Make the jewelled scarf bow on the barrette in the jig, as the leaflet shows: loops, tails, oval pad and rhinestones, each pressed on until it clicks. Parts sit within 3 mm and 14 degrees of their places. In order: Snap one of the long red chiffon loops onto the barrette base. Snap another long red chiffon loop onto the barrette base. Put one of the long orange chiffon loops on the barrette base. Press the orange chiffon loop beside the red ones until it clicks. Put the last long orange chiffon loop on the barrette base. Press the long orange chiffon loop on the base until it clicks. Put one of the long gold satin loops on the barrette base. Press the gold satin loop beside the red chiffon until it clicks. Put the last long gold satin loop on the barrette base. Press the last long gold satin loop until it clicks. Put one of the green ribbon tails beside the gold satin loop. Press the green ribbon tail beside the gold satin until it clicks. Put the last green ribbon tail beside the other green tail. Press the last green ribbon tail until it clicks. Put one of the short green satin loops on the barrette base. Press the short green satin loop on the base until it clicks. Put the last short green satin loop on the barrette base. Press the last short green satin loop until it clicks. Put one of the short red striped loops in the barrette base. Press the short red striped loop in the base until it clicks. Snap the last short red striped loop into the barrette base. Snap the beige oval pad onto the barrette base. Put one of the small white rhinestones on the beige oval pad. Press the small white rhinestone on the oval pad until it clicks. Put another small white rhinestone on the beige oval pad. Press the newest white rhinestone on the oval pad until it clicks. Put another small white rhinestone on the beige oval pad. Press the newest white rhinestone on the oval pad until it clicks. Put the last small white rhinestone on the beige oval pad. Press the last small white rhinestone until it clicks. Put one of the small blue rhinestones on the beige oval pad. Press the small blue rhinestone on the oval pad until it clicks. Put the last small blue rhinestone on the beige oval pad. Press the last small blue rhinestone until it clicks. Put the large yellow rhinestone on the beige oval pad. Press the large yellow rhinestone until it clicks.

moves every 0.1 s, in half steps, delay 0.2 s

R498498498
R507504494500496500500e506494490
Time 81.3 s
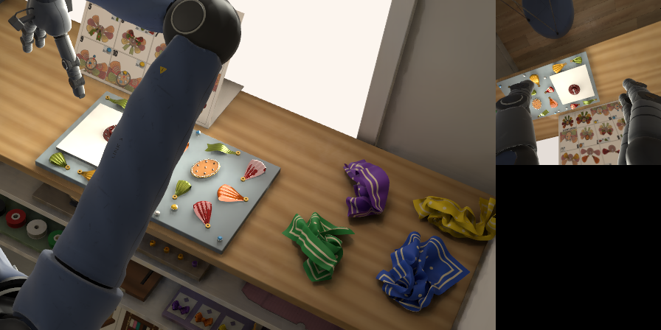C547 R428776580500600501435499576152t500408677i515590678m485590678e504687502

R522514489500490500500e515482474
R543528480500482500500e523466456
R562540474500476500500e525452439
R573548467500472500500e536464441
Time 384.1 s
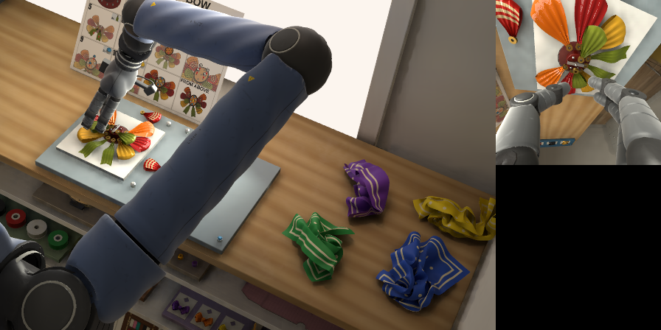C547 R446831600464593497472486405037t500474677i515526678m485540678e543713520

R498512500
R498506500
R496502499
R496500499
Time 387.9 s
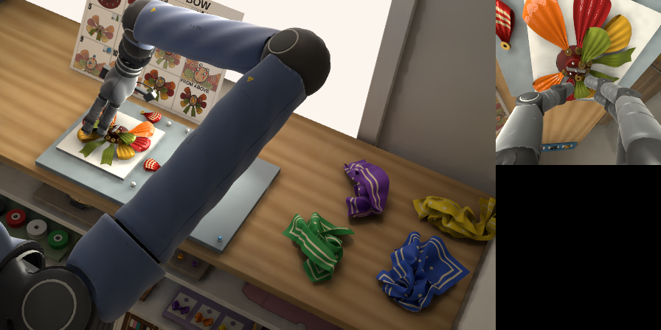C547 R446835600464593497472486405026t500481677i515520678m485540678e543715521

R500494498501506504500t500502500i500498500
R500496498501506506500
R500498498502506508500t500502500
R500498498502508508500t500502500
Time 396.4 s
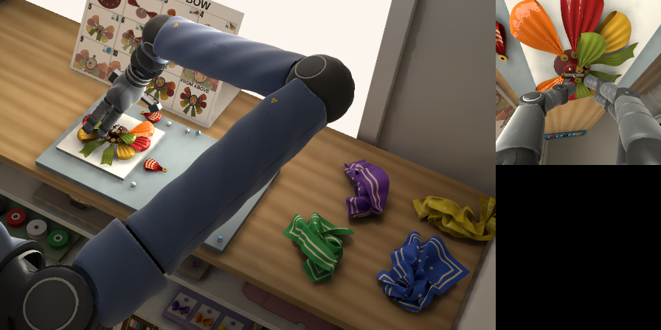C547 R448836600454588505462485409025t500483677i515520678m485540678e555723515

Rt500497500
Rt500497500i500503500
Rt500497500i500503500
Rt500498500
Rt500499500i500502500
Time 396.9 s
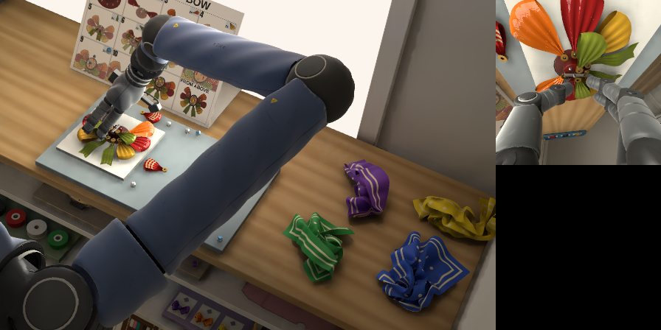C547 R448836600454588505462485409032t500478676i515525678m485540678e555723515

Ri500502500
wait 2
R498494498
R498488498
R498484500
R498480500
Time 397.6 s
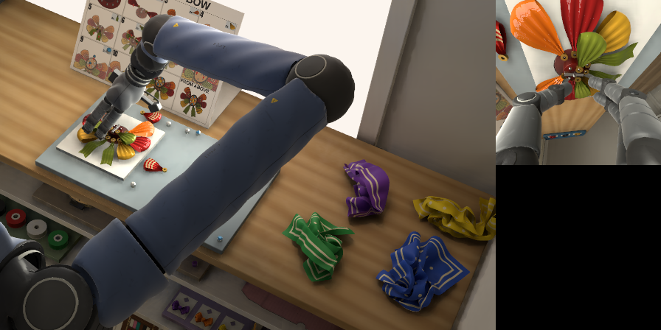C547 R448835600454588505461485409033t500478676i515527678m485540678e555723514

R498478498
R498478498
R498486498
hold
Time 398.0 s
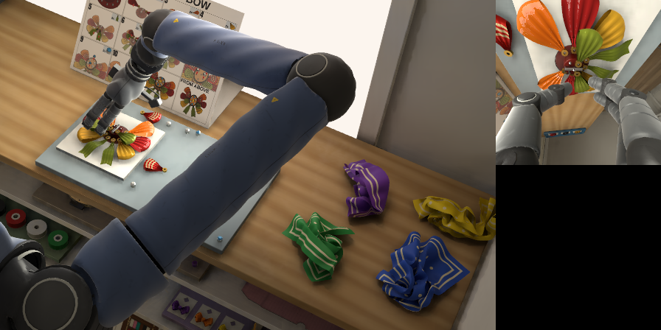C547 R448831600454588505461485409033t500478676i515527678m485540678e555721513

hold
R498496502500502498500t500489500i500505500m500491500
R504496507498504498500t500482500i500512500m500499500
R509496512498506498500
R512496516497510497500m500503500
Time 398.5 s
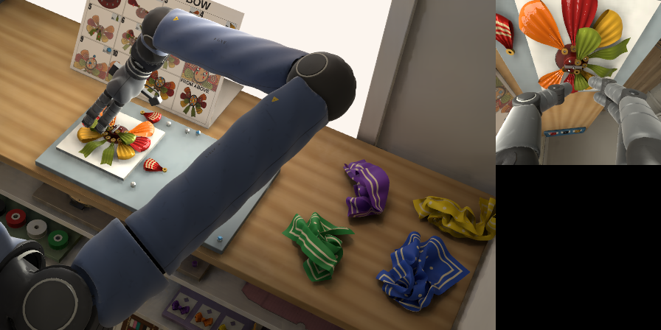C547 R448830600454589505460485409038t500472677i515529678m485537678e554720513

R512494518497512497500
R513494520497510497500
R515494519497510497500
R515494519495510497500e489494507
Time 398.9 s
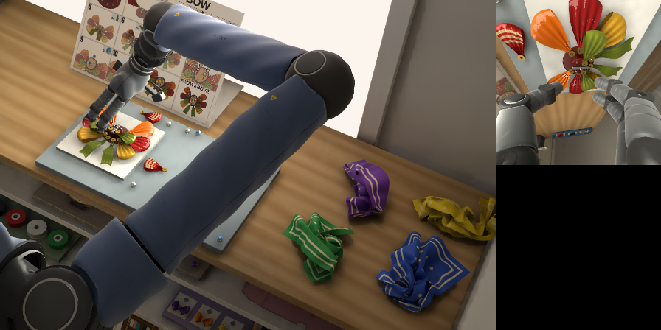C547 R451829604456590506454483413056t500460676i515538678m485539678e554720514

R514496517495510497500
R512498516497510497500
R507504511499506496500
R501510506
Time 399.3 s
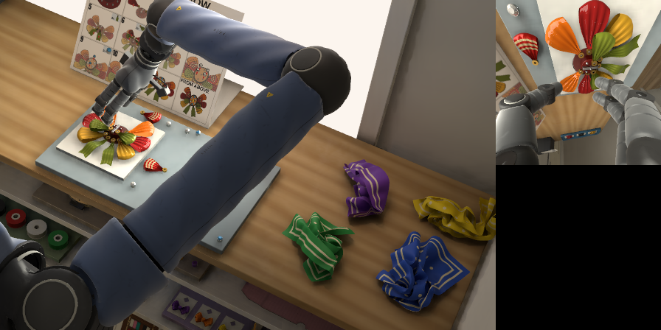C547 R455829608458591506447481417056t500460676i515539678m485539678e552719515

R498510502
R498506500
hold
hold
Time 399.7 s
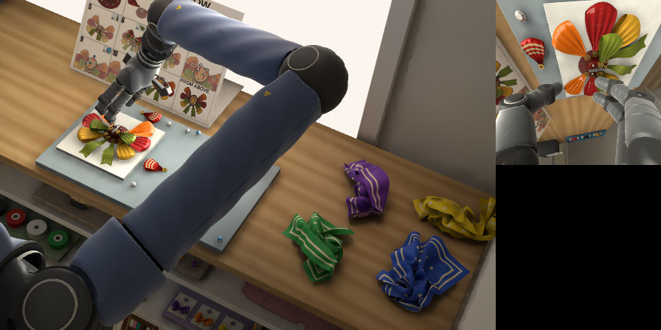C547 R456831610459591506446482418056t500460676i515539678m485539678e551720516

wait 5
R497498497
R495500495
R494500493
R494502493
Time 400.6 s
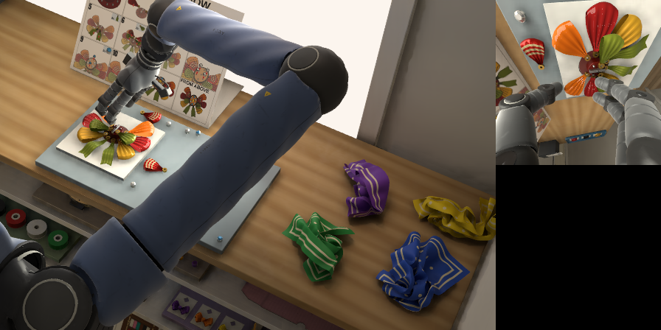C547 R456831609459591507446482418056t500460676i515539678m485539678e552720516

R497502495
R497504497
R498504498
R498504498
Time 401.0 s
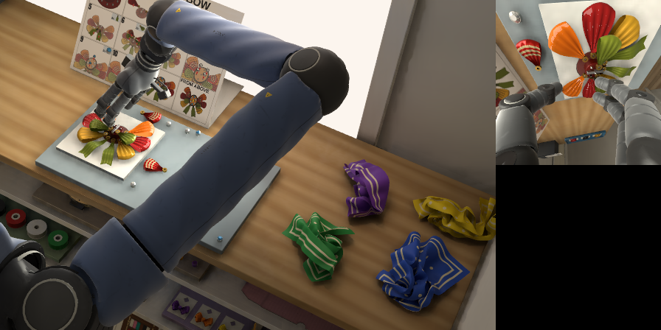C547 R455832608459591507446482418056t500460676i515539678m485539678e552720516

hold
Ri500501500
R496498499
hold
hold
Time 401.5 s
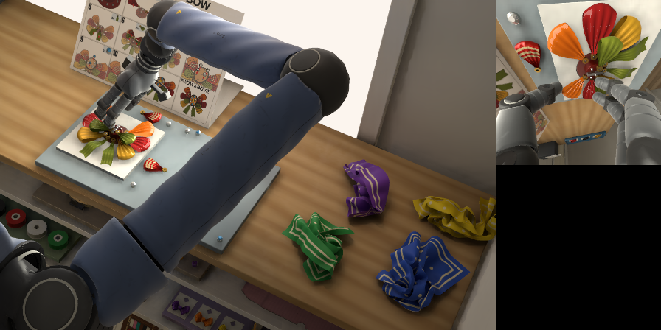C547 R455833608459591507446482418056t500460676i515538678m485539678e552721516

R498498498
hold
hold
Ri500502500
R498500498i500502501
hold
R498500498
R498502498
hold
hold
R497504497i500503500
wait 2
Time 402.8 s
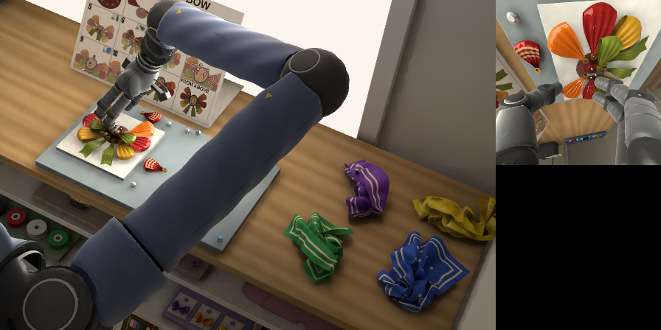C547 R455833608459591506446481418056t500460676i515538677m485539678e552721516

R500502498
hold
Ri500503501
R497502497
hold
Ri500503502
Ri500504502
hold
R497504497
R497506495
hold
R497506497i500505501
R497508497
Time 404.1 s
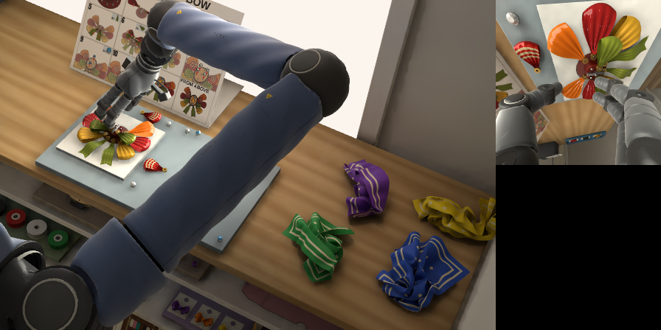C547 R455833608459591506446481418056t500460676i515538678m485539678e552721516

Ri500506501
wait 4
R497500497i500507501
R497492497i500507502
R497480497
R497468497
R498466498i500497499e496480493
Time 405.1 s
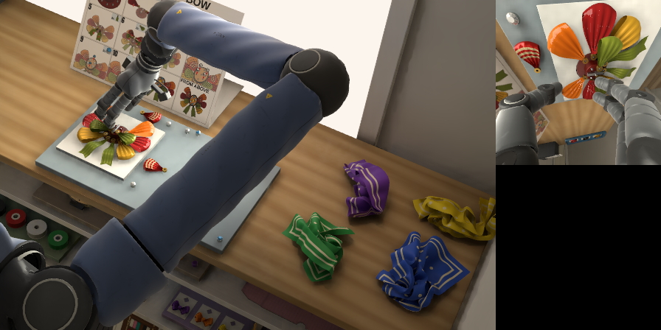C547 R455832608459591506446481418058t500460676i515542679m485539678e552720515

R498472500i500495498
R496482501
hold
Ri500499500
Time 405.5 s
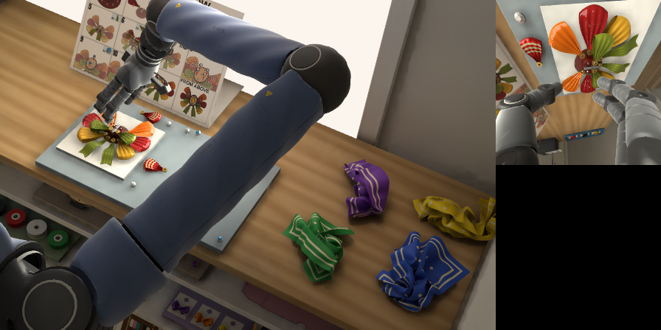C547 R455826608459591507446482418057t500460676i515541678m485539678e552717514

hold
hold
R505498503497500497500t500508500i500492500m500492500
R514500509494500491500t500512500i500488500m500488500
R526500515489500486500t500512500i500488500m500488500
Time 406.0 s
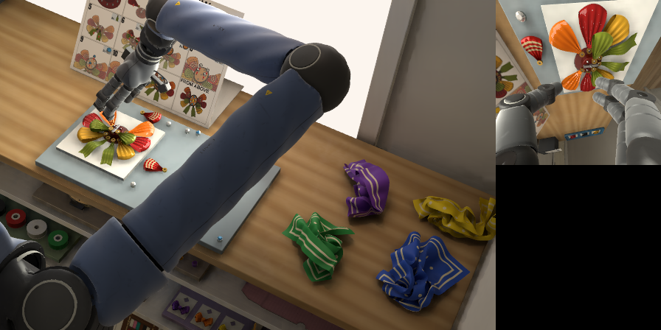C547 R455826608459591506446482418056t500460676i515539678m485539678e551716514

R533498519486498483500t500510500i500489500m500489500
R538498522485498481500t500503500i500498500m500498500
R540500524485498479500t500502500i500498500m500498500
R542500523485498479500t500501500i500499500m500499500
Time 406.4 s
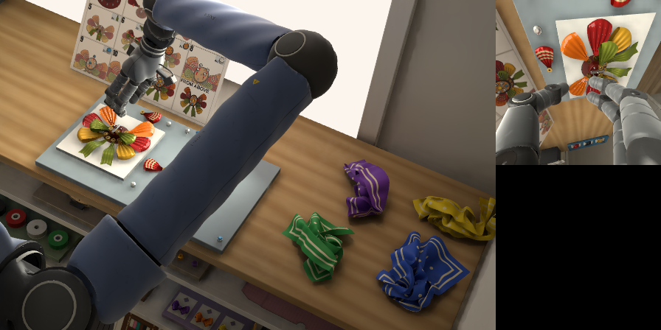C547 R462827612469595498445480419029t500474676i515525678m485525678e541711521

R542500523485498479500t500504499i500496499m500496499
R540506522487498478500t500501500i500499500m500499500
R535512521487498480500t500503499i500498499m500498499
R523520513493498485500t500500501i500499501m500499501e444500535
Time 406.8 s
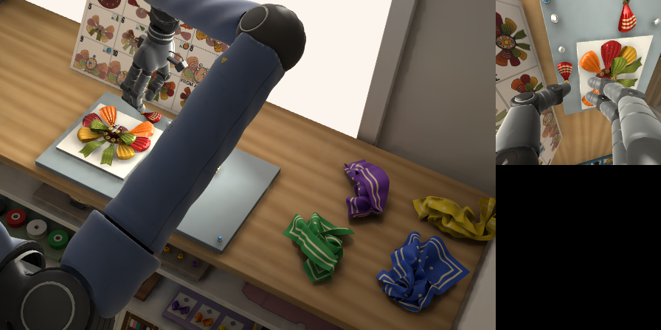C547 R472828616482598487443479421024t500476676i515523678m485523678e526706529

R512524506t500502500i500499500m500499500
R504520501t500503500i500498500m500498500
R500512500t500499500i500499500m500500501
R498506498m500501500
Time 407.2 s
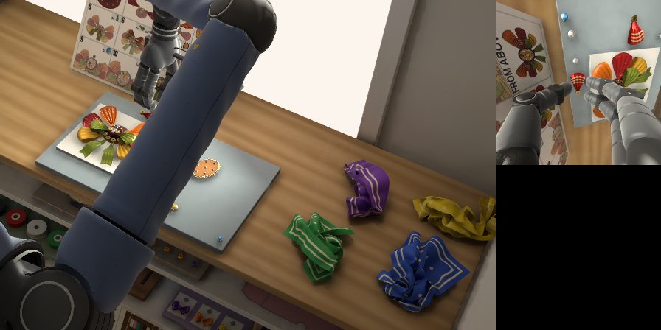C547 R477832619490598483442480421022t500477676i515523678m485522678e520706533

Rm500501500
hold
hold
hold
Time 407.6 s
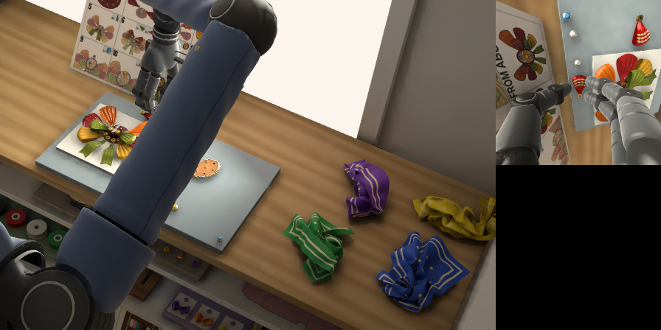C547 R477834619490598483442480421023t500476676i515522678m485522678e520707534

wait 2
R498500498
R498504498498502500500
R498510498
R498514498
R497514497
R498514498500502500500
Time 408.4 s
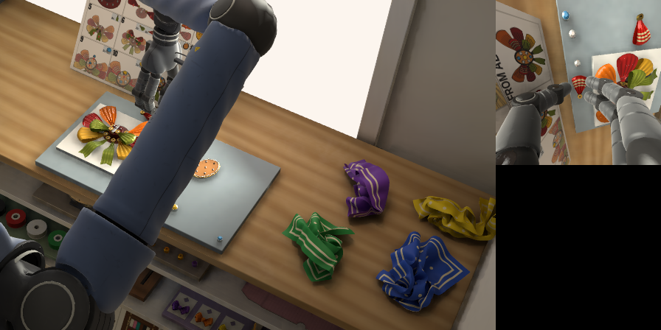C547 R477836619490598482442479422023t500476676i515522678m485522678e520709535

R498510498
R498508500
R498504500
R498504498
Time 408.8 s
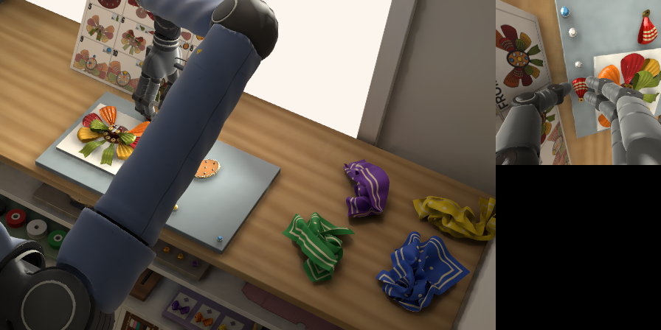C547 R477839619489598482441479422023t500476676i515522678m485522678e521711535

hold
R498504500
R498504500i500500501
hold
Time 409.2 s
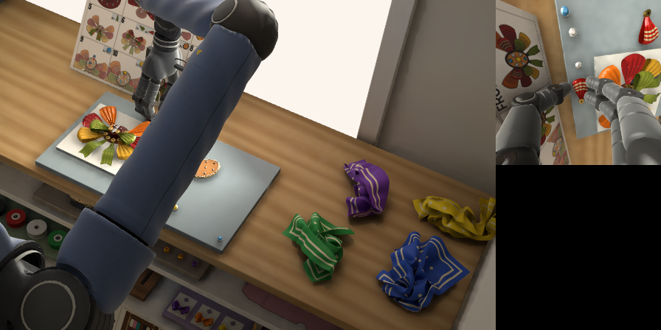C547 R477839619489598482441479422024t500476676i515522678m485522678e521711535

hold
hold
hold
Ri500499501
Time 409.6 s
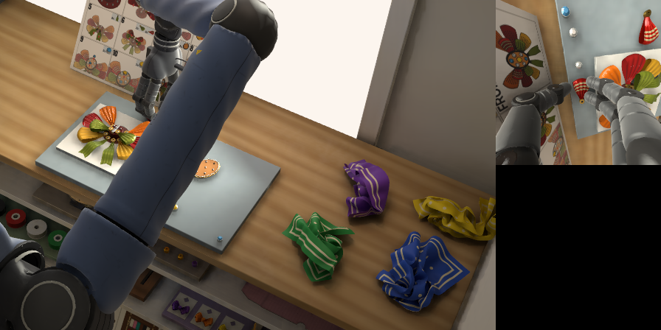C547 R477839619489598481441479422024t500476676i515523678m485522678e521711535

R498502498
hold
Ri500498501
hold
Ri500498500
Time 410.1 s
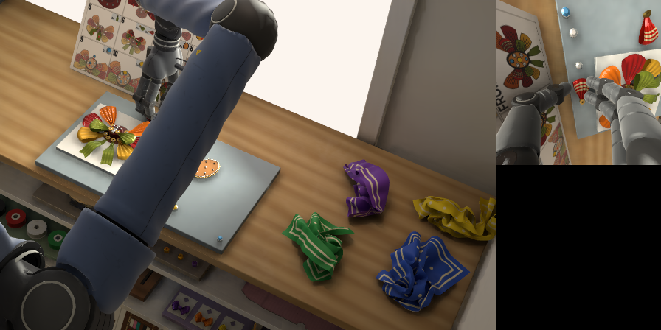C547 R477839619489598481441479422024t500476676i515523678m485522678e521711535

hold
hold
Rt500505500i500493500m500495500
Ri500494500
